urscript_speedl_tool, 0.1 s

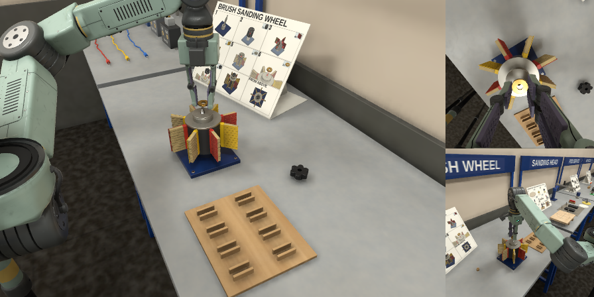R -57 369 699, 0 100 0, 100 0 -7, 26. Base. Camera 1396, -1 60 80, 100 2 0

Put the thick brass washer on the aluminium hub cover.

speedl(in_tool([-0.001, -0.010, 0.011, 0.00, 0.00, 0.00]), a=5)
rq_move(233)
set_base([0.000, 0.000, 0.00])
